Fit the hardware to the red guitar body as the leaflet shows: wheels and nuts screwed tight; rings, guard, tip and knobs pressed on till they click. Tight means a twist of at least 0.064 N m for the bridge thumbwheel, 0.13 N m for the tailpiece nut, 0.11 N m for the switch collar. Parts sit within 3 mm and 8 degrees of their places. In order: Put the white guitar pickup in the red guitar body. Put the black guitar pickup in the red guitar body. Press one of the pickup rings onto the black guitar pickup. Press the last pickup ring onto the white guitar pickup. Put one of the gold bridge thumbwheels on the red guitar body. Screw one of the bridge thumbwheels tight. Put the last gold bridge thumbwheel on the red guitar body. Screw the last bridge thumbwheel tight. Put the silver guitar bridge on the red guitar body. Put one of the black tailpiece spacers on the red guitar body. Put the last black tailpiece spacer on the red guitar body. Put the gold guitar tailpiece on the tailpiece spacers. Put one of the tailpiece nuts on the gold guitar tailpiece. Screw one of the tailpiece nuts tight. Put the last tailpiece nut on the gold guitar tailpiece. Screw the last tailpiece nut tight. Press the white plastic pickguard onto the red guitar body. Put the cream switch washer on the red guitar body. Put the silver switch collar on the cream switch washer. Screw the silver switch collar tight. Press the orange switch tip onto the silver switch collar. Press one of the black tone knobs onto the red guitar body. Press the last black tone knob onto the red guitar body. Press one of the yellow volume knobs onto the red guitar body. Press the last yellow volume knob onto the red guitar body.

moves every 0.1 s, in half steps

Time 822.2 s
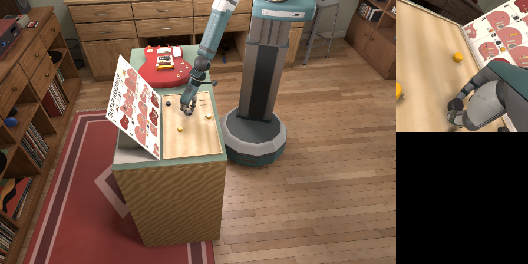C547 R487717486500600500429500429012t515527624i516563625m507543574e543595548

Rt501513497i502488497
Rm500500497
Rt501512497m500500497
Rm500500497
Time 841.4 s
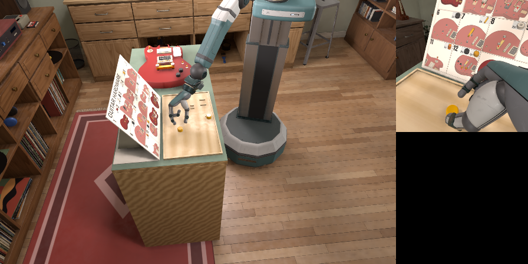C547 R477710462510581443401501484020t515522624i515571626m507544574e544609546

hold
hold
hold
R499500501
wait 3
R497516492
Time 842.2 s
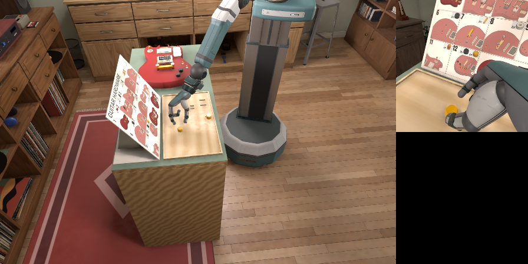C547 R477710462509581443401500484020t515522624i515571626m507544574e544609546

R495532485
R497540486
R497532494
R500518500499500501500
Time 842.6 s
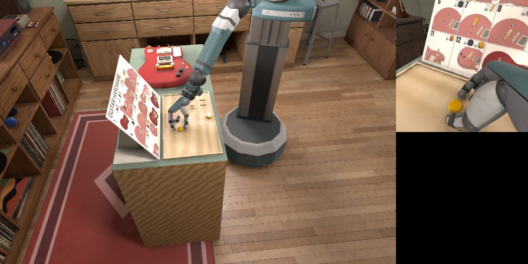C547 R476717460510581443401501484020t515522624i515571626m507544574e545619547

R499506501
hold
hold
Rt500505500i500495500
hold
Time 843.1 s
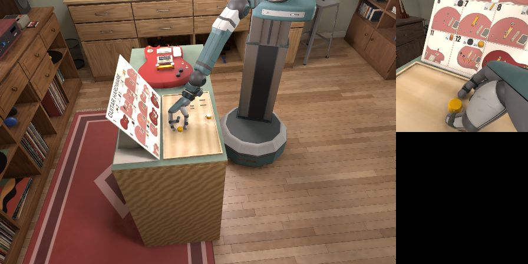C547 R476717460509581442401500484019t515523624i516570626m507544574e545620547

Rt500505500i500494500
Rt500504500i500494500
Rt500504500i500494500
Rt500501500i500498500
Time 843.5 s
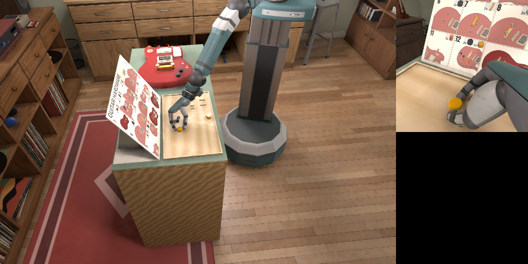C547 R476717460509581442401500484012t515528625i515564626m507544574e545620547

Rt500505499i500495498
Rt501509498i501491497m500500497
Rt501512496i502488496
Rm500500497
